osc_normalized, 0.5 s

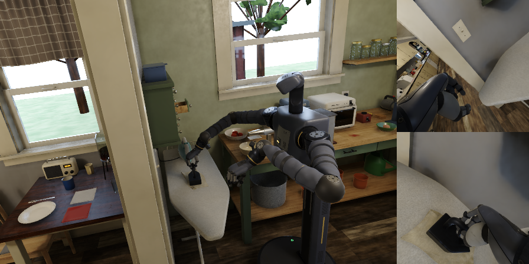R 591 -304 977, 0 0 -100, 99 12 -1, 0, tips 20 44 122, 27 55 124, 4 47 123, -12 52 120, -26 55 109. L 470 200 1132, 17 -1 -99, -98 9 -17, 13, tips 15 -27 124, 15 -66 125, 6 -44 74, -10 -40 66, -21 -39 60. Camera 763 1162 1794, -14 -92 -36, -98 19 -10

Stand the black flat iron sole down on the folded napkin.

[-0.001, -0.003, 0.109, 0.000, 0.000, 0.000, 1.00, -0.010, 0.001, 0.002, 0.001, -0.011, -0.002, 0.000, 0.000, 0.000, 0.000, 0.000, 0.000, 0.000, 0.000, 0.000, 0.000, 0.000, 0.000, 0.000, 0.000, 0.000, 0.73, 0.000, 0.000, 0.000, 0.000, 0.000, 0.000, 0.000, 0.000, 0.000, 0.000, 0.000, 0.000, 0.000, 0.000, 0.000]
